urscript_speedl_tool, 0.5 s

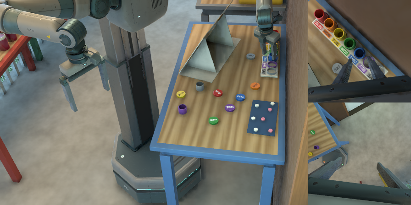R -322 897 1041, 0 100 0, -74 0 -68, 128. L 457 1298 1721, 19 97 14, 62 0 -79, 54. Base. Camera 1356, -8 67 74, 99 11 0

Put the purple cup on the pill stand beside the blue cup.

speedl(in_tool([0.000, 0.001, 0.000, 0.00, 0.00, 0.00]), a=5) # right
rq_move(0) # right
speedl(in_tool([-0.213, -0.015, -0.097, 0.00, 0.00, 0.00]), a=5) # left
rq_move(148) # left
set_base([0.000, 0.000, 0.000])
